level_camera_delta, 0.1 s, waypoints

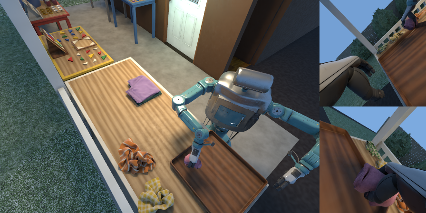R 255 1073 410, -1 100 -2, -46 -3 -89, 26, tips 15 26 124, 21 67 126, 4 67 125. L 723 999 266, -23 96 -18, 76 29 58, 54, tips 15 -12 125, 21 -81 125, 4 -81 125. Base. Camera 1970, 3 77 64, 100 -4 0

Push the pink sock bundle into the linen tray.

R490553501500510500498t500501500i500499499m500501501 L500500500501500500501t500500500i500500500m500500500 B500499500
